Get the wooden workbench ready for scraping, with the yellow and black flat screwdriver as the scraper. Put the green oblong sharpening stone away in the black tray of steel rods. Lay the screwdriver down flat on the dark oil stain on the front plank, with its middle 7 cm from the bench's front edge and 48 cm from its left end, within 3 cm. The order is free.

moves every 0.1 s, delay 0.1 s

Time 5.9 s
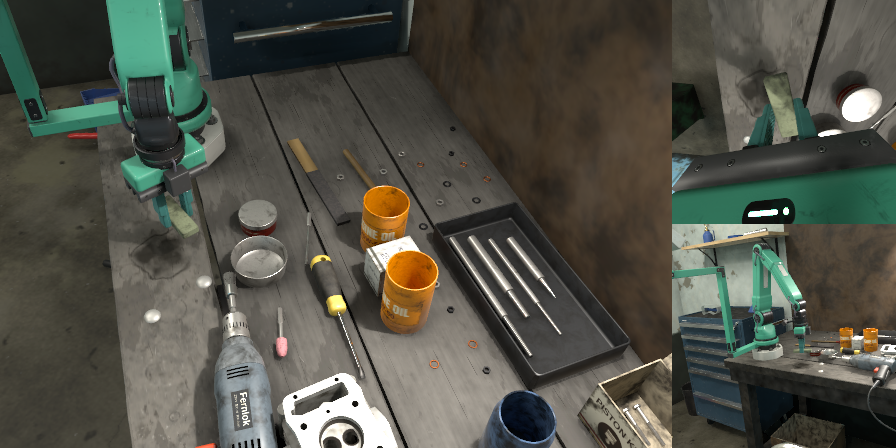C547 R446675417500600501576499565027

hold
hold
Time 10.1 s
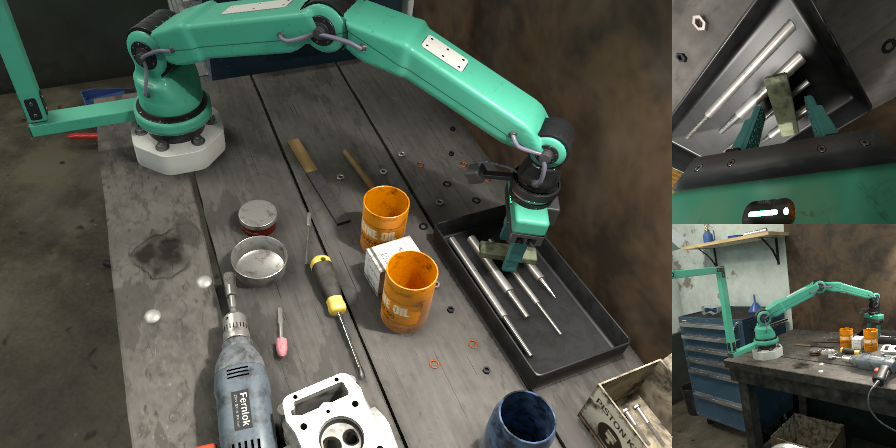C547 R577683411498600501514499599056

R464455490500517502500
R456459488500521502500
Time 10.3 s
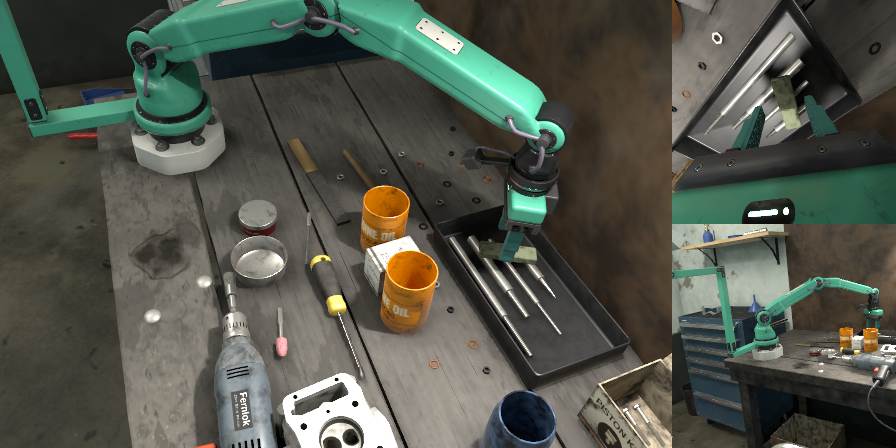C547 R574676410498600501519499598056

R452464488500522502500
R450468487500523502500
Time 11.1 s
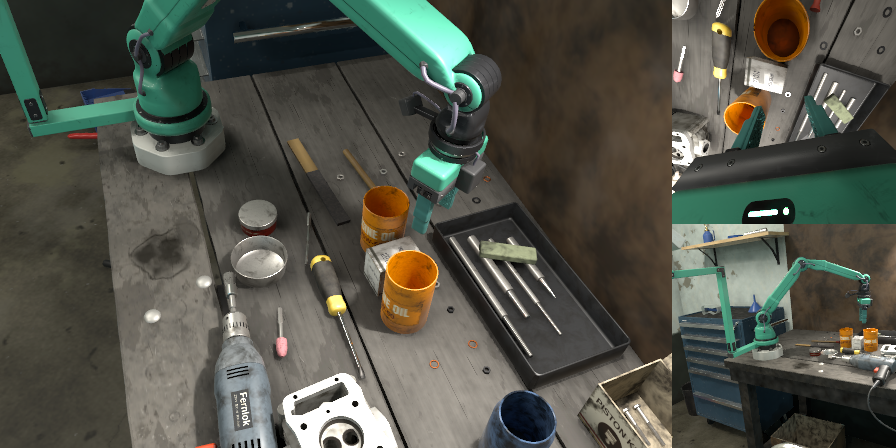C547 R540656402495600504566501575056

R447514485501523502500
R448521487501522502500
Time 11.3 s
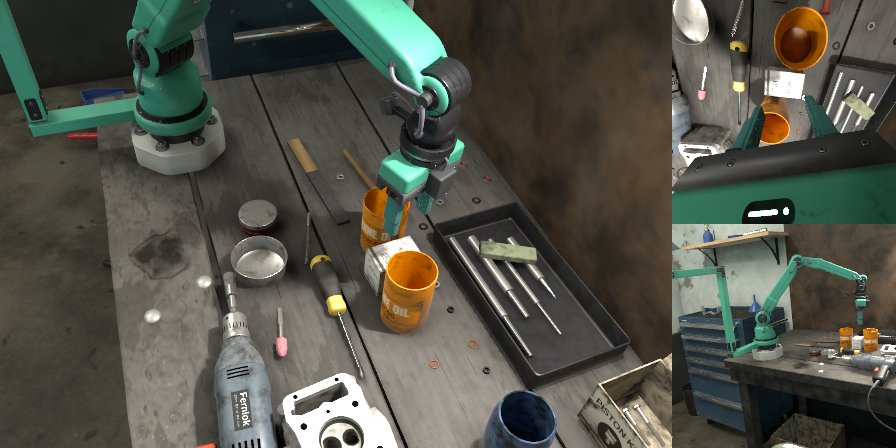C547 R531656399494600505576501565056

R450527488501522502500
R455533489501520502500
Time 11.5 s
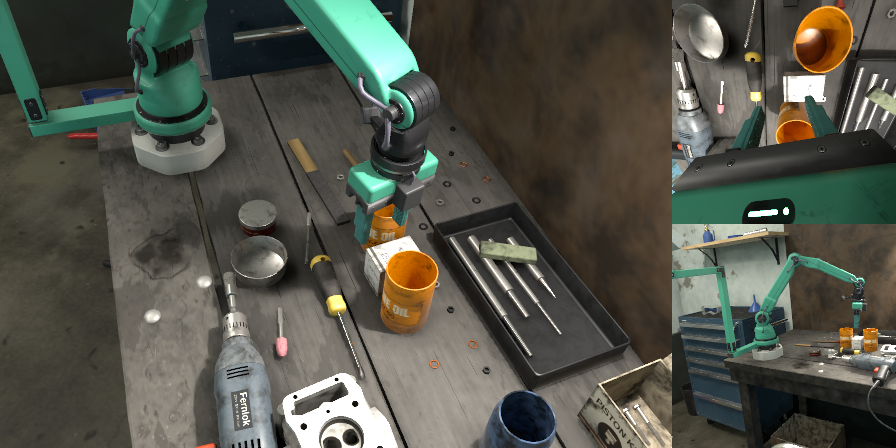C547 R520661396494600506586502552056

R463538490501517502500
R475539494500511501500
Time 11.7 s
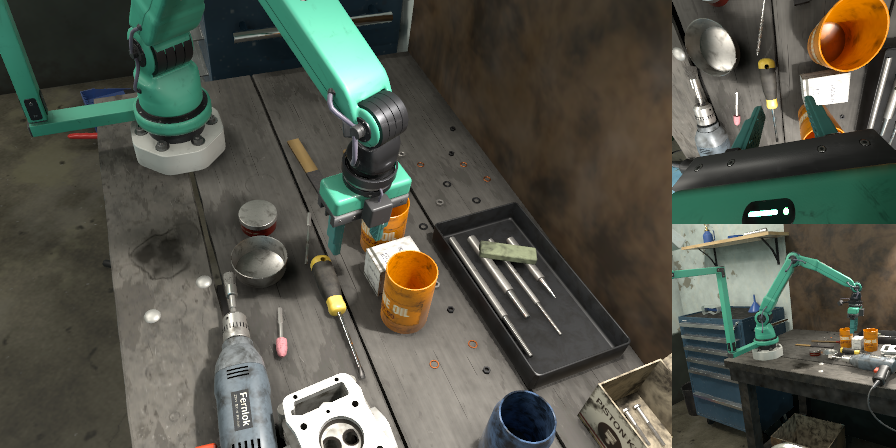C547 R513665395493600507590503543056

R486534498500506500500
R494522501
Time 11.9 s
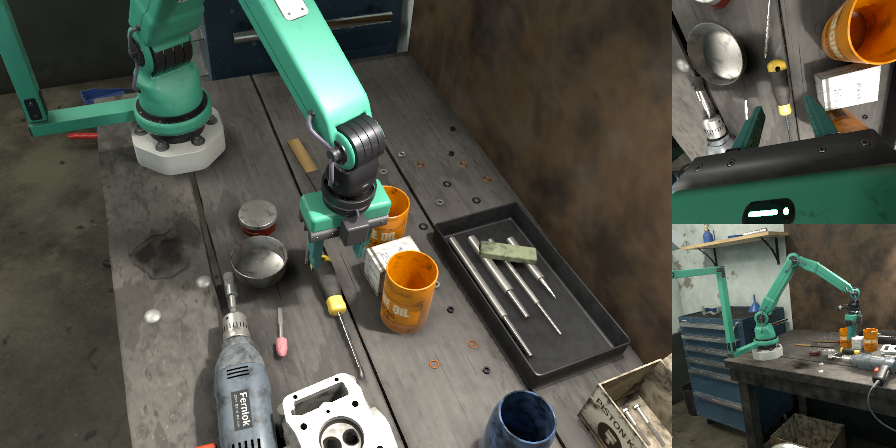C547 R507673393493599508594504535056

R498511501
hold
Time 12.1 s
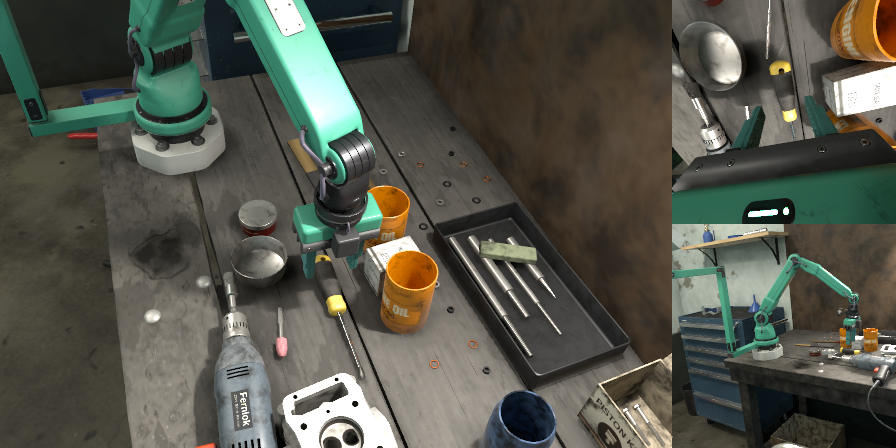C547 R507677393493599508594504534056

hold
hold
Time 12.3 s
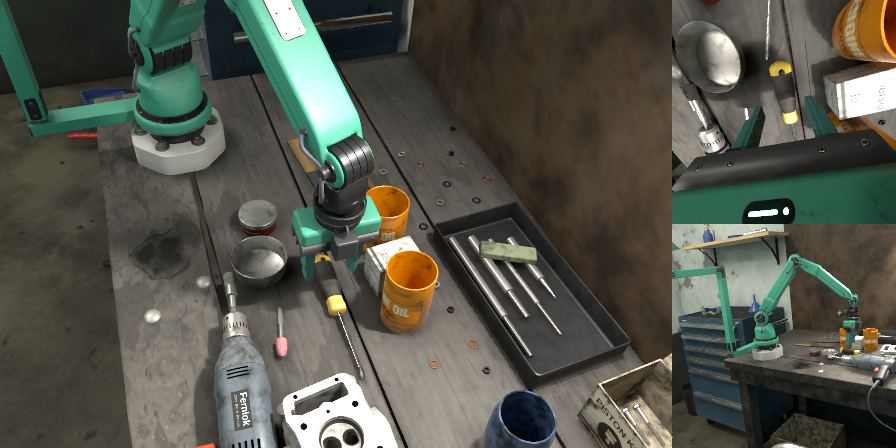C547 R506677393493599508594504534056

R500514504500501500500
R499528507
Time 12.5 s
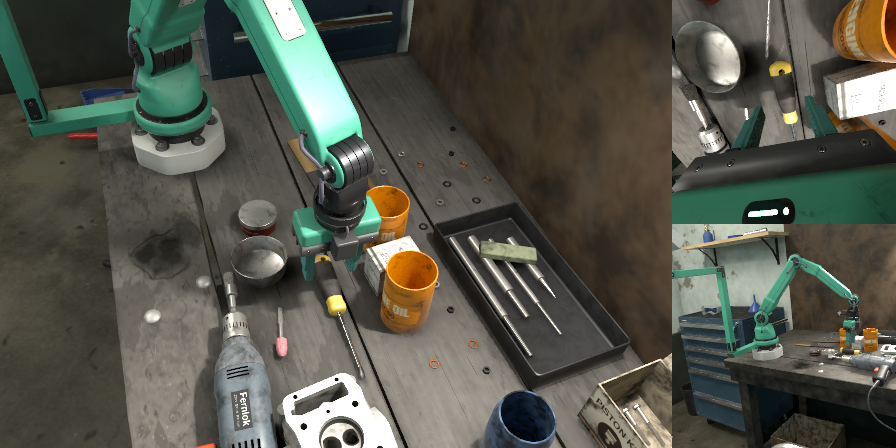C547 R507677393493599508594504534056

R499534508
R499530505500501500500
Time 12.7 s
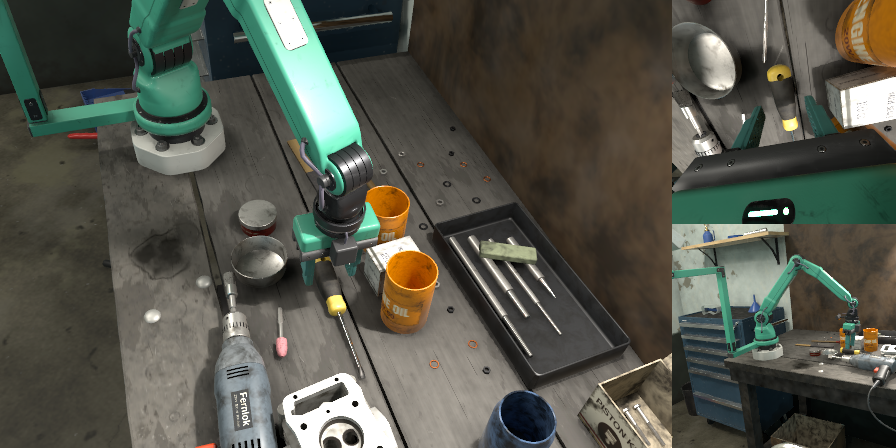C547 R506683395493599508594504533056

R500518502
hold
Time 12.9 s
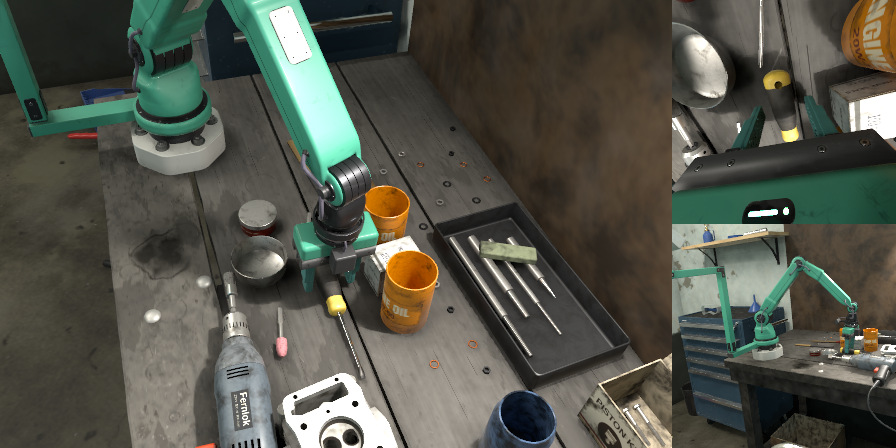C547 R506688396493599508594504533056

hold
R500501501500500500460
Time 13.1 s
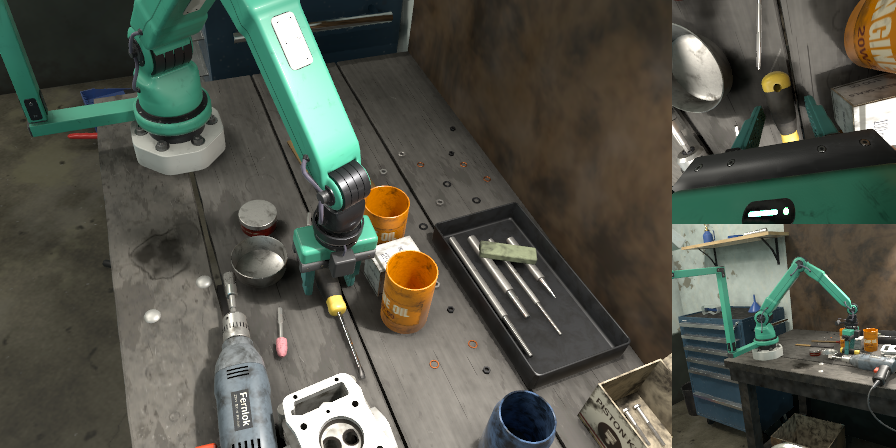C547 R506689396493599508595504532056

R500500500500500500460
R500500500500500500460
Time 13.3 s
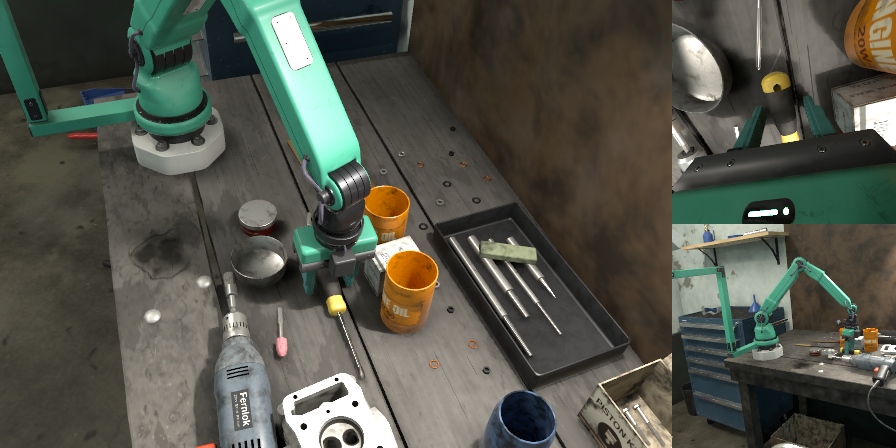C547 R506689396493599508595504532042

R500500500500500500467
R499497500
R498483500
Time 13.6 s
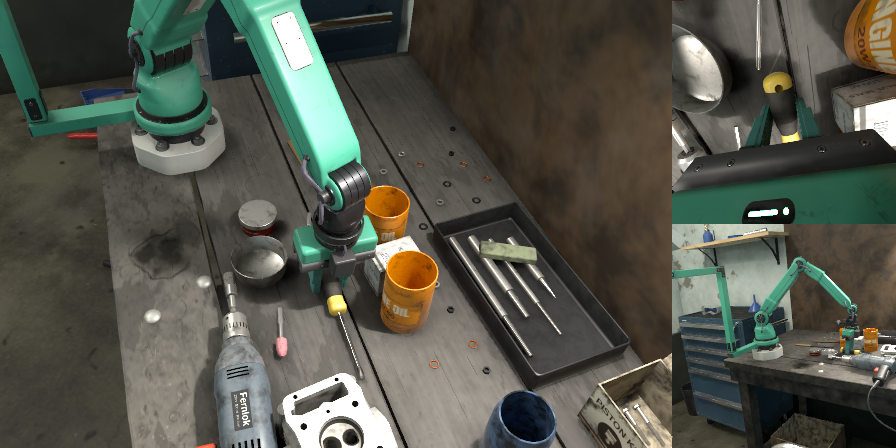C547 R506689396493599508595504532033

R495466500
R492456501
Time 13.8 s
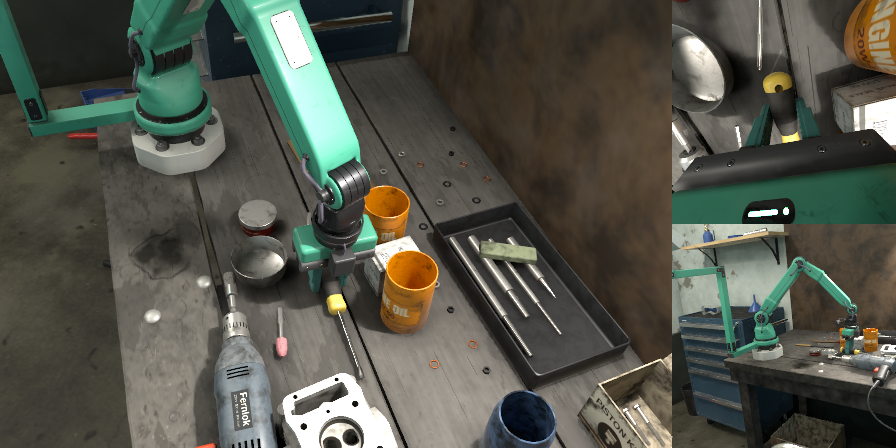C547 R506686396493599508595504532033

R489457503
R491470503
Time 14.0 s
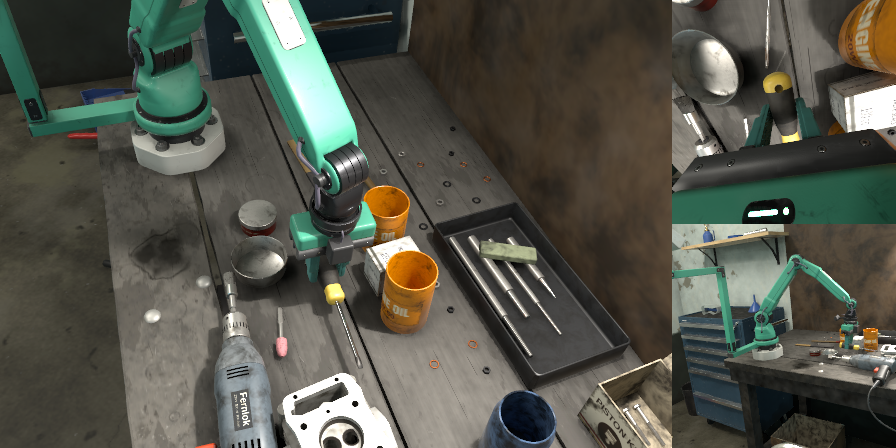C547 R504678396494599508595504532033

hold
R499495500
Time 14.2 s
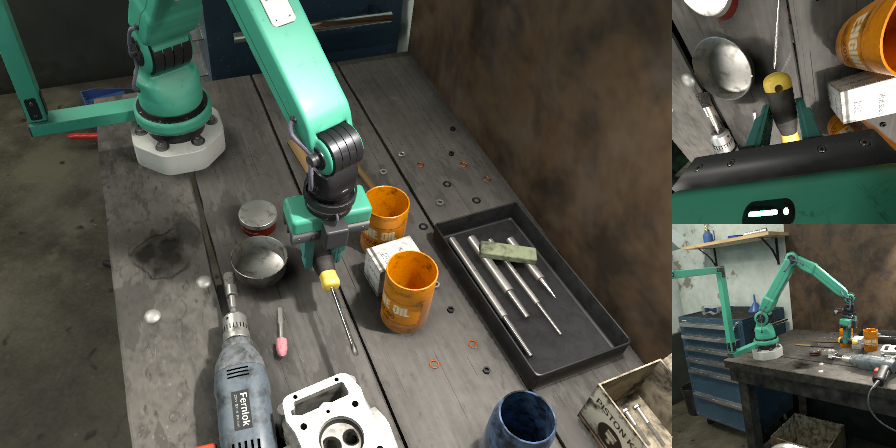C547 R503674397494599508595504532033

R500499500
hold
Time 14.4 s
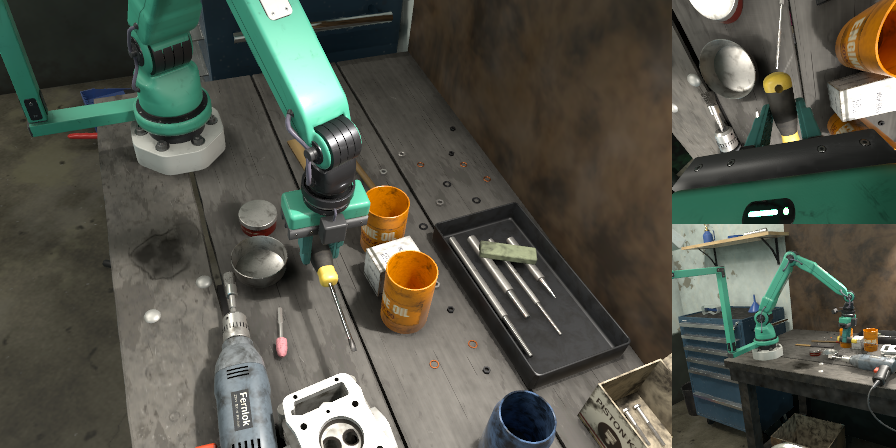C547 R503673397493599508595504532033

hold
R483496506
R465493513
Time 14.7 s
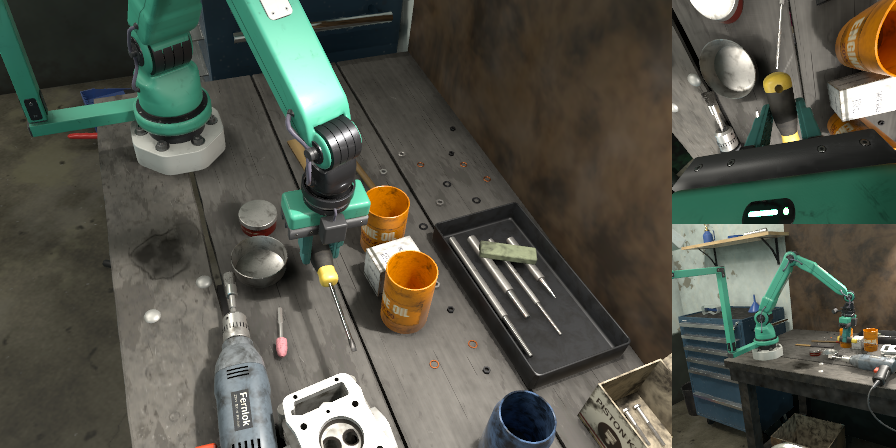C547 R503673397493599508595504532033

R448491519500499499500
R442491523501499499500
